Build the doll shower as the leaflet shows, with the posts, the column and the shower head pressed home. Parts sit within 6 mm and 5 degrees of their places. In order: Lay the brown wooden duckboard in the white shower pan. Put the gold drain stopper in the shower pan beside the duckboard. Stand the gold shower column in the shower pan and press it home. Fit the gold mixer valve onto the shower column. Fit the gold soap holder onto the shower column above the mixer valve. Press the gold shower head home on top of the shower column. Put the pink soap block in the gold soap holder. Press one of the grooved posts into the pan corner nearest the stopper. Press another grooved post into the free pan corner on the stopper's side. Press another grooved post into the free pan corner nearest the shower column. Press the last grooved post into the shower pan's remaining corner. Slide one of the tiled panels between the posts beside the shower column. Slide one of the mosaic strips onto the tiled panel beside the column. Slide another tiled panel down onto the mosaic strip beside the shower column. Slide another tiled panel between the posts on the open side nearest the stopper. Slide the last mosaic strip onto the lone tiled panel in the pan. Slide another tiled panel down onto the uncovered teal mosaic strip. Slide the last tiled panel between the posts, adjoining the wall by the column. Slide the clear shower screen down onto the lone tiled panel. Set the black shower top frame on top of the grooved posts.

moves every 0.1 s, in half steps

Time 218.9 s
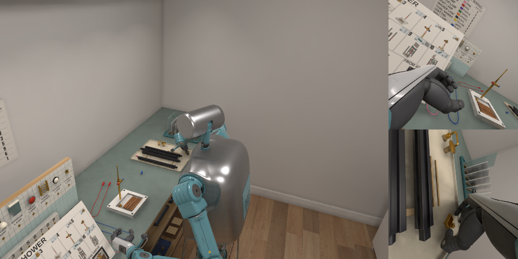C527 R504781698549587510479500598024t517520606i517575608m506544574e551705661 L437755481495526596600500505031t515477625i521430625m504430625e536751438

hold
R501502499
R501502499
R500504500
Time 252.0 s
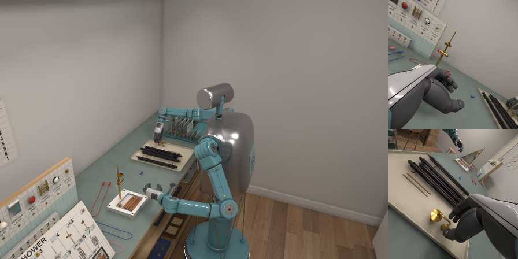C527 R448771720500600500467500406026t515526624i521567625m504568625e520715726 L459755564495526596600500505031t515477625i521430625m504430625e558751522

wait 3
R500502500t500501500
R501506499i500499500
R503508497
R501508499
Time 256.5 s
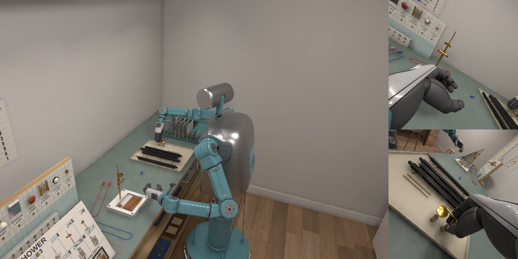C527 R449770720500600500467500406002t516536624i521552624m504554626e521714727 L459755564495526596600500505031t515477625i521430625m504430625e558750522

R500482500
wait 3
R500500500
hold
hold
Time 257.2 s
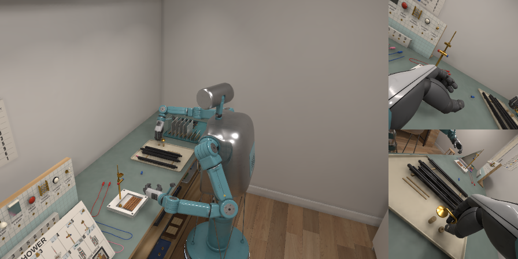C527 R449768720500600500467500406002t516536624i521552624m504554626e521713728 L459755564495526596600500505031t515477625i521430625m504430625e558750522

hold
R499494499
R500488497
R500478494
R502470490
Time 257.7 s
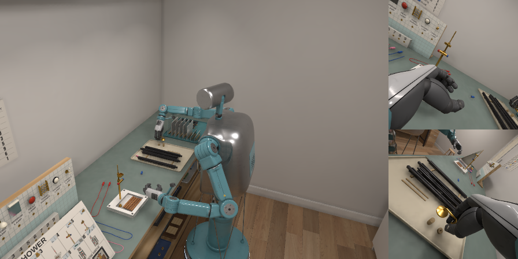C527 R449765719500600500467500406002t516536624i521552624m504554626e522712728 L459755564495526596600500505031t515477625i521430625m504430625e558750522

R500458480
R498450472
R494444459
R492440449
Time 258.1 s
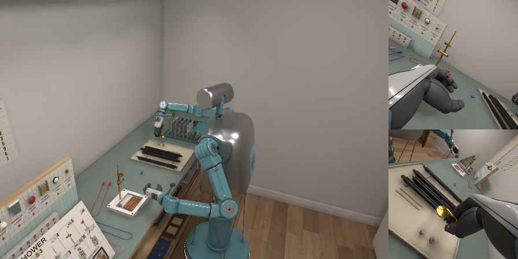C527 R448755713500600500467500406002t516536624i521552624m504554626e523709730 L459755564495526596600500505031t515477625i521430625m504430625e558750522

R491438439
R490436435
R490438432e483474494
R491438431
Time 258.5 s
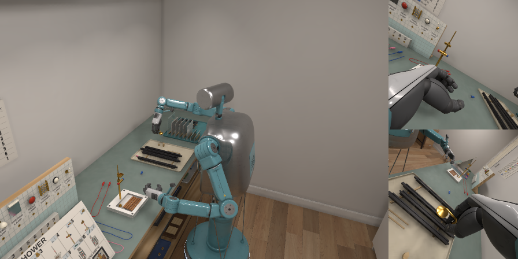C527 R446743702500600501467500406002t516536624i521552624m504554626e520705729 L459755564495526596600500505031t515477625i521430625m504430625e558750522

R491440431
R493440432t497506498i500499500m500494497
R492446440
R494454450
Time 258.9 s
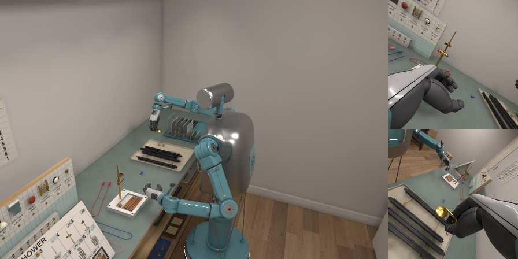C527 R445729686500600500467500406002t516536624i521552625m504554626e515700726 L459755564495526596600500505031t515477625i521430625m504430625e558750522

R496470465
R496482476
R497490489
hold
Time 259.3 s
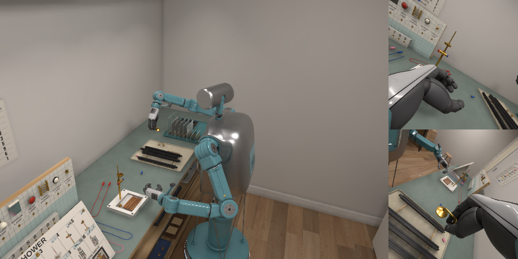C527 R444725680500600500467500406002t515536624i521552625m504554626e513698724 L459755564495526596600500505031t515477625i521430625m504430625e558750522

hold
Rt498507498
Rm501493497 B500501500
B499506500
B499515500
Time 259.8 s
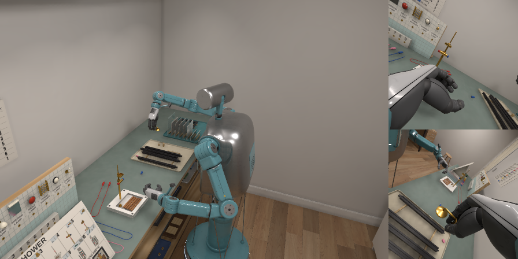C527 R443724679500600500467500406002t515536624i521552625m504554626e513698723 L459755563495526596600500505031t515477625i521430625m504430625e557750521

B498526499
R499500496t498508497 B497536499
B496545499
B496552499
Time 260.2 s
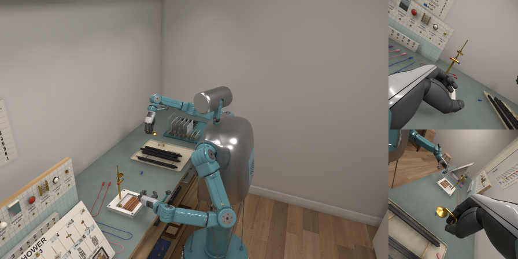C527 R439724662500600500467500406001t516537624i521552625m504555626e509698708 L454755546495526596600500505031t515477625i521430625m504430625e553750506

Ri499498499 B495557499
B494561499
B494564499
B495564499
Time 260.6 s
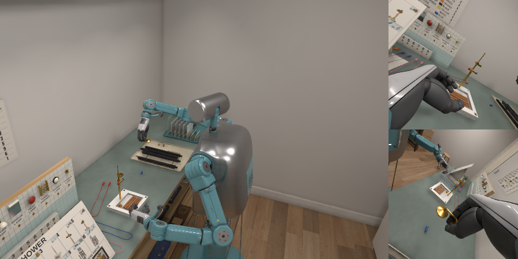C527 R433724635500600500466500406001t515537624i521552624m504555626e503698682 L447755519495526596600500505031t515477625i521430625m504430625e546750480

B495563499
B495560498
Rt497505499i501500500m500494497 B495555498
B496549499
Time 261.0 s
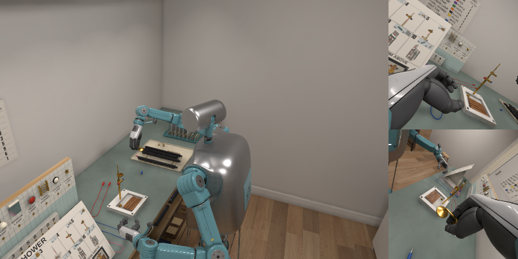C527 R426724610500600500466500406002t515536624i521552624m504554626e496698656 L440755494496526597600500504031t515477625i521430625m504430625e539750454

B497541500
Rt498506498 B497533500
B498523499
B499512499
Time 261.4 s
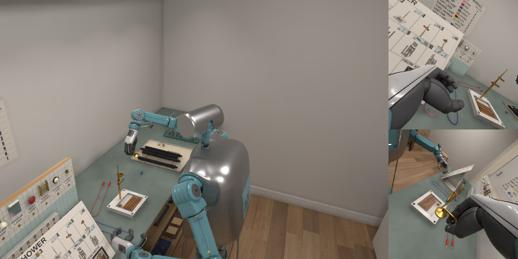C527 R423724597500600500466500406002t515536624i522552625m503554626e493698641 L437755481496526597600500504031t515477625i521430625m504430625e535750439

Rt498507498i499499500
hold
Rm501493497
hold
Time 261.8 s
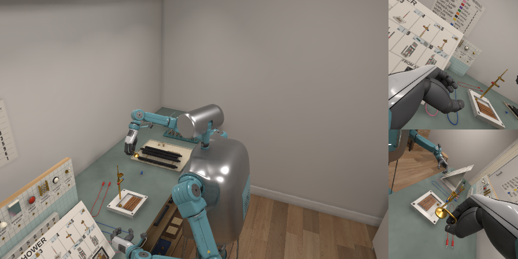C527 R423724598500600500466500406002t515536624i521552625m503554626e493698641 L437755482496526596600500504031t515477625i521430625m504430625e535750438

hold
Rt498508497
hold
Rm501493496
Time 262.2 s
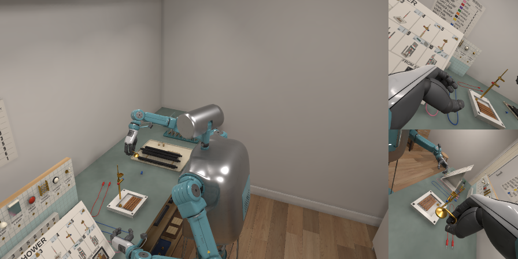C527 R423724597500600500466500406001t515537624i521552625m504555626e493698640 L437755481496526596600500504031t515477625i521430625m504430625e535750438

hold
hold
E507497
E530486
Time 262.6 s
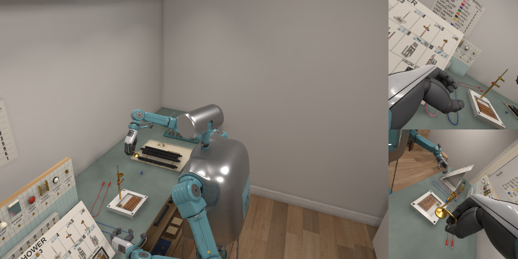C527 R423724597500600500466500406002t515536624i521552625m504555626e493698640 L437755481496526596600500504031t515477625i521430625m504430625e535750438

E561472
E587459
E597455
E586460
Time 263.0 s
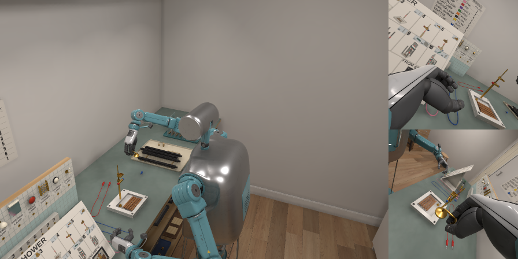C527 R423724597500600500466500406002t515536624i521552625m504555626e493698640 L437755481496526596600500504031t515477625i521430625m504430625e535750438

E557473
hold
hold
hold
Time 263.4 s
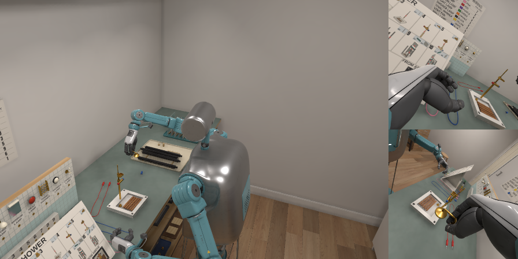C527 R423724597500600500466500406002t515536624i521552625m504555626e493698640 L437755481496526596600500504031t515477625i521430625m504430625e535750438

hold
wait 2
R498494492498498499500
R495486481495496497500t499508498
R491476465493496496500i500498499
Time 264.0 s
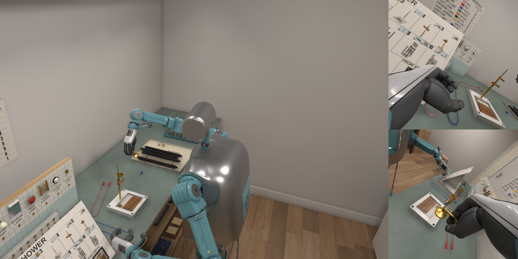C527 R423723595501600498467499406002t515536624i521552625m504555626e491697639 L437755481496526596600500504031t515477625i521430625m504430625e535750438

R487468452492494494500
R487462443490492492500m500492496
R486460440487490491500
R486460438487490491500
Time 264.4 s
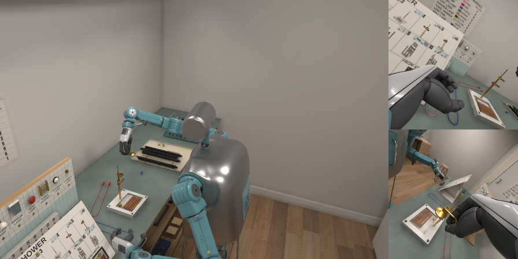C527 R420714582508599490473492404001t515537624i521551624m503554625e484694631 L437755481496526596600500504031t515477625i521430625m504430625e535750438

R484462438490492492500
R484472440492494494500
R485482442493496496500
R486494446
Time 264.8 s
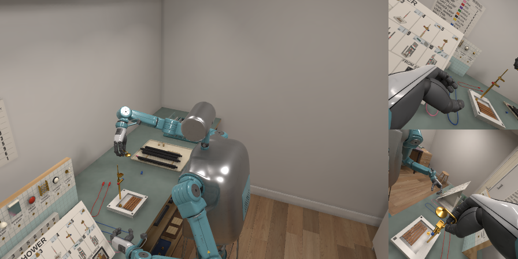C527 R417709569512598484477488404001t515537624i521551624m503554625e477690619 L437755481496526596600500504031t515477625i521430625m504430625e535750438

R484504448
R486510454
R487512460e491496473
R493516473
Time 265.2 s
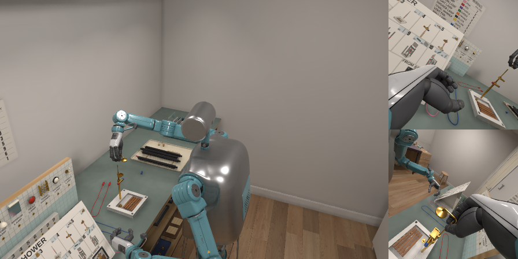C527 R414711560512598484477488404001t515537624i521551624m503554625e474689612 L437755481496526596600500504031t515477625i521430625m504430625e535750438

R496516485
R498514494
R499508498
R502504499
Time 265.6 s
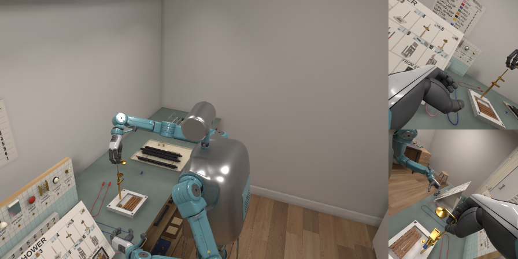C527 R414713558512598484477488404001t515537624i521551624m503554625e474691611 L437755481496526597600500504031t515477625i521430625m504430625e535750438

hold
R501500502500498500500
Rt498508497
hold
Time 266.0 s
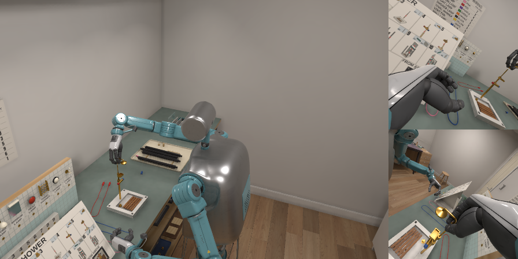C527 R414714559512598484477488403001t515537624i521551624m503554625e474691611 L437755481496526596600500504031t515477625i521430625m504430625e535750438

hold
R499502498500498500500
R499504498500494500500
R499504498501490498500
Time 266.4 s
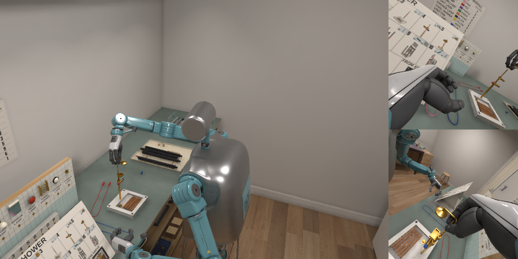C527 R414714559513598485480488403001t515537624i521551624m503554625e474691610 L437755481496526596600500504031t515477625i521430625m504430625e535750438

R498504499501490498500
R498504499502494499500
R499504498
R500502500
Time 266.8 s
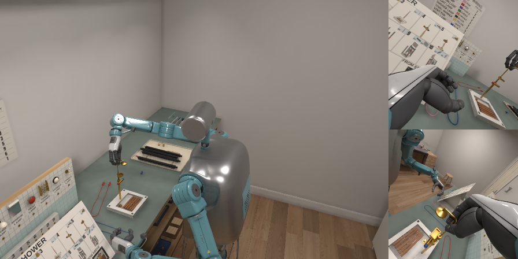C527 R413715558514598486484489402001t515537624i521551624m503554625e473689607 L437755481496526596600500504031t515477625i521430625m504430625e535750438

hold
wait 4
R500502500
R500504500
R500506500
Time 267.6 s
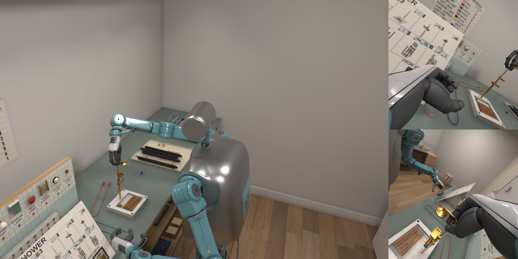C527 R413715558514598486484489402001t515537624i521551624m503554625e473690607 L437755481496526596600500504031t515477625i521430625m504430625e535750438

hold
R500504500
R500506500
R500506500
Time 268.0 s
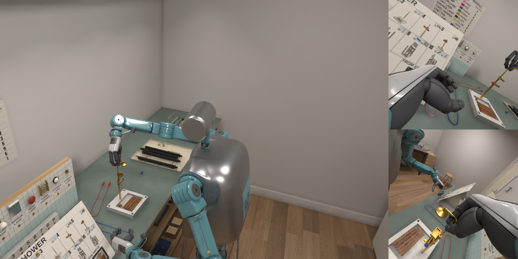C527 R413716558514598486484489402001t515537624i521551624m503554625e473690607 L437755481496526596600500504031t515477625i521430625m504430625e535750438

R500506500
R500508500
R498508501
R500500500
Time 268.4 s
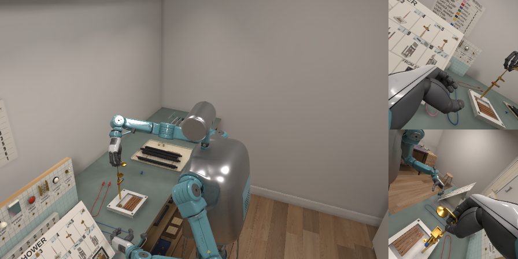C527 R413717558514598486484489402001t515537624i521551624m503554625e473691607 L437755481496526596600500504031t515477625i521430625m504430625e535750438

hold
R500500500
hold
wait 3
R501500502500498500500t497512496i500497499m501491496
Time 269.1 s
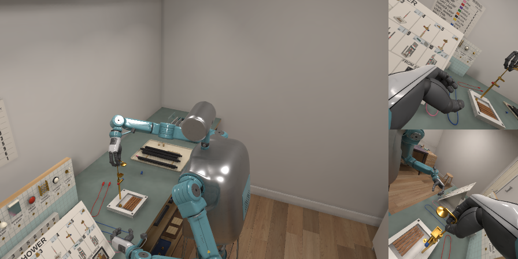C527 R413717558514598486484489402001t515537624i521551624m503554625e473691607 L437755481496526596600500504031t515477625i521430625m504430625e535750438

R501500502501496502500t497513495i500496498
R501500502501496504500
Rm502490495
R502500501501498502500i500499500
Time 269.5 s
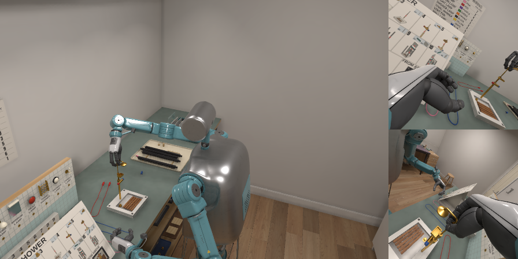C527 R413717558513598487486489402000t515538624i521549623m503555626e473691607 L437755481496526596600500504031t515477625i521430625m504430625e535750438

R502500499500498500500
R500500500
hold
hold
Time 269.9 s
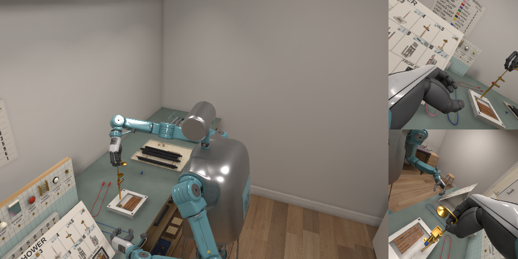C527 R414717559513598487487489401000t515538624i521549624m504555626e473690607 L437755481496526596600500504031t515477625i521430625m504430625e535750438

hold
R500504500
R500510500
R500514500
R500516500
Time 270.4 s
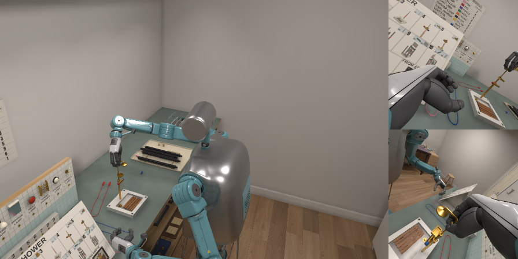C527 R414718558512598487487489401000t515538623i521549624m504555626e473691607 L437755481496526596600500504031t515477625i521430625m504430625e535750438

R499514502
R499514502
hold
R500512500
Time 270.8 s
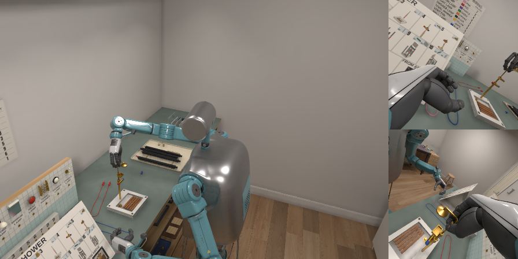C527 R414719558512598487487489401000t515539623i521549624m504555626e473692607 L437755481496526597600500504031t515477625i521430625m504430625e535750438

R500514500
R499516502
R499514502
R500514500
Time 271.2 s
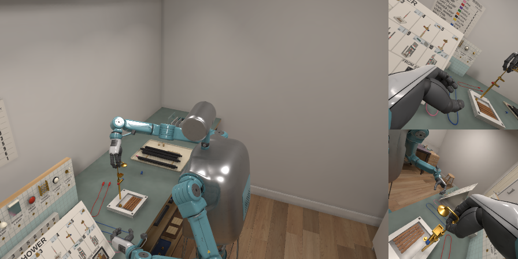C527 R414719558512598487487489401000t515539623i521549624m504556626e473692608 L437755481496526596600500504031t515477625i521430625m504430625e535750438

R500514500
R501516502
hold
R500508500t502509497i499496498m500494497
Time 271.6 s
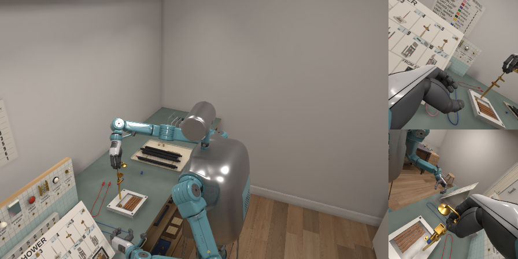C527 R414722559513598487487489401000t515541622i521549624m504553625e473694608 L437755481496526596600500504031t515477625i521430625m504430625e535750438

R500508500t502507498i499498499m500497499
R500510500t502506498
R498512501t501507498
R498512501t501507498i500497499m500496499
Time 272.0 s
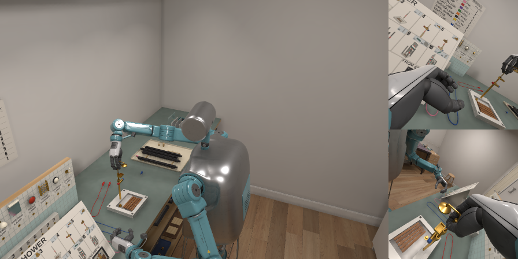C527 R414723559513598487487489401000t516543622i520550624m504552624e473694608 L437755481496526596600500504031t515477625i521430625m504430625e535750438

R500508500t501508497i500496498
Ri500495498m500496499
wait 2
Rt500504499i500497499m500498499
Rt500500501i499500500m500501500
Rt500499500i500501500
